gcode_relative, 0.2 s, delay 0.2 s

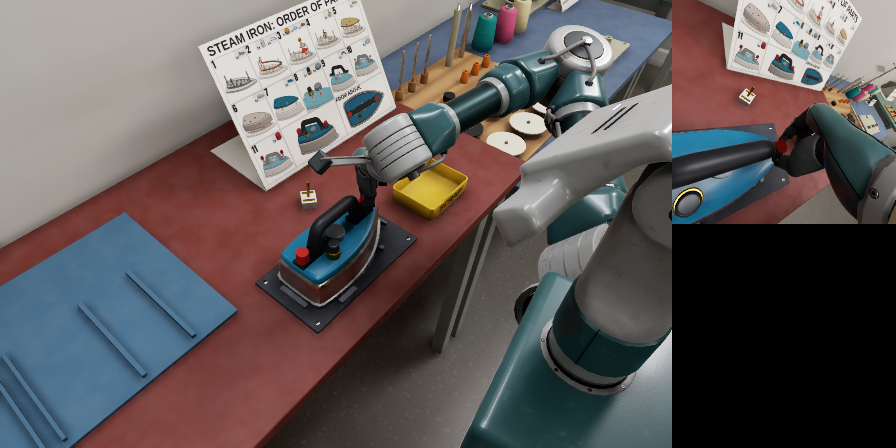R 420 -246 104, 0 -3 -100, 67 -74 2, 6, tips 15 32 125, 15 62 126, 6 44 64, -10 41 57, -21 40 52. Base. Camera 113 308 707, 38 -57 -72, -83 -56 0

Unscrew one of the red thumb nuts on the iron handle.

G91 G1 X-0.5 Y-0.7 Z0.3 A0.0 B0.0 C3.0 S0.0
